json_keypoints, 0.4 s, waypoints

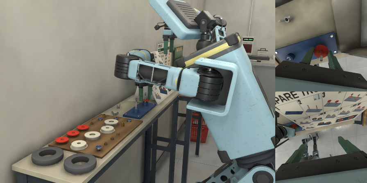R 365 -300 285, 0 0 -100, 0 -100 0, 110. L 424 -95 44, -1 0 -100, -50 -86 0, 47. Base. Camera -41 1190 421, 36 -90 -24, -93 -38 2
{"right": {"points": [365.5, -300.4, 404.9, 365.5, -235.4, 284.9, 365.5, -365.4, 284.9]}, "left": {"points": [425.2, -95.2, 164.5, 407.6, -123.8, 44.5, 441.2, -66.1, 44.4]}, "base": [0.0, 0.0, 0.000]}

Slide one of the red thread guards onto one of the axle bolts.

{"right": {"points": [365.4, -300.4, 404.9, 365.4, -235.4, 284.9, 365.4, -365.4, 284.9]}, "left": {"points": [425.0, -95.2, 154.3, 404.9, -128.7, 34.4, 444.0, -61.6, 34.2]}, "base": [-0.1, 0.2, 0.000]}
